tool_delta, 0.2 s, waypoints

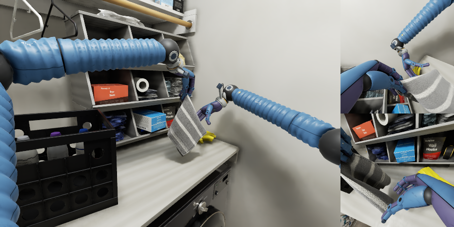R 170 247 811, -38 57 -73, -68 37 64, 66, tips 15 1 143, 23 82 142, 6 81 142, -11 82 138. L 68 114 773, 0 93 36, -72 25 -65, 1, tips 16 -32 144, 24 -48 144, 7 -48 144, -10 -42 138. Camera 432, 1 24 97, 100 -5 0

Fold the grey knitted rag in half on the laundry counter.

R500500500500500500500t500499499i500500500m500500500r500500500 L500500500500500499499t503459491i493524486m498515492r500499500
